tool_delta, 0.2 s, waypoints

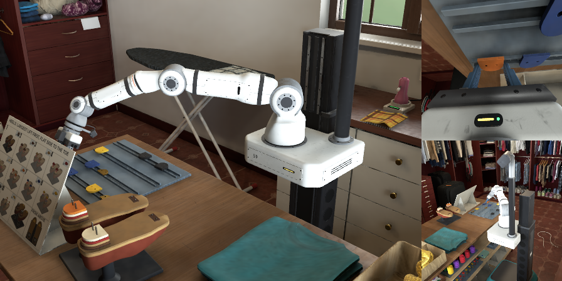R -586 773 1574, -42 82 -38, 68 0 -74, 50. Base. Camera 806, -1 41 91, 100 2 0

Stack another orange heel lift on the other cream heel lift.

R500500501500500500462
